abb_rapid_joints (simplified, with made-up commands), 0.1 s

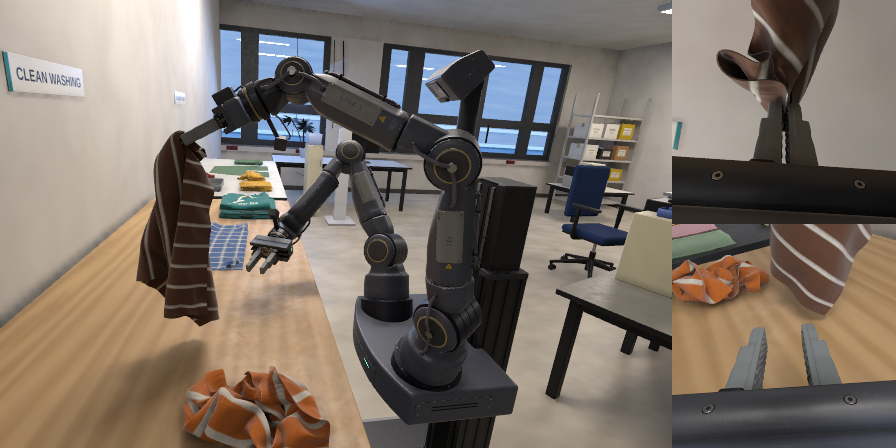R joints 45 23 39 123 74 41 40, 455 -93 922, 44 86 -25, 89 -45 0, 28. L joints -55 18 -29 62 -27 54 24, 579 88 1261, 86 -12 -50, 9 99 -8, 3. Torso joints 377. Base. Camera 455 839 1318, -21 -94 -28, -98 19 7
T_ROB_R: MoveAbsJ [44.5,22.8,38.5,122.9,73.7,41.2,39.8], v10, fine, tool0;
T_ROB_R: g_MoveTo 28.4;
T_ROB_L: MoveAbsJ [-55.1,17.9,-29.1,61.5,-26.8,53.7,23.6], v10, fine, tool0;
T_ROB_L: g_MoveTo 2.9;
Set_torso [376.9];
Set_base [0.0,0.0,0.0];

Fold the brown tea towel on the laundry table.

T_ROB_R: MoveAbsJ [43.7,23.6,38.3,122.3,73.0,40.5,40.2], v40, fine, tool0;
T_ROB_R: g_MoveTo 30.3;
T_ROB_L: MoveAbsJ [-49.1,15.6,-24.5,61.2,-18.0,52.7,11.2], v300, fine, tool0;
T_ROB_L: g_MoveTo 0.0;
Set_base [0.1,0.3,0.0];
